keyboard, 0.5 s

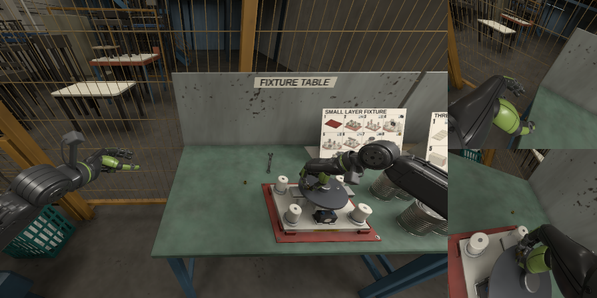R 302 445 380, 1 100 0, -67 1 74, 3, tips 15 39 124, 24 56 125, 6 58 126, -9 40 62, -21 40 56. L -304 350 407, 61 57 55, 67 -1 -74, 63, tips 15 -8 124, 24 -86 126, 6 -86 125, -10 -40 66, -21 -39 59. Base. Camera 583, 0 59 80, 100 0 0

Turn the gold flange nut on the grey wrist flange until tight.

R> a2 f1 w1 e51 x3 middle 0 -1 -1 ring 0 0 -3 little 0 1 -3
